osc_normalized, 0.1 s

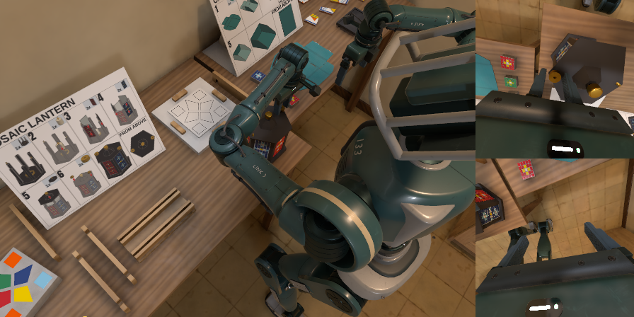R 342 -293 233, 0 0 -100, 0 -100 0, 110. L 422 -83 151, 0 -1 -100, -3 100 -1, 33. Base. Camera 18 544 1039, 34 -38 -86, -67 -74 6

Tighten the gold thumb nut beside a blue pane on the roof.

[0.000, 0.000, 0.000, 0.000, 0.000, 0.000, -1.00, -0.002, -0.003, 0.001, -0.004, 0.000, 0.349, 0.40, 0.000, 0.000, 0.000]
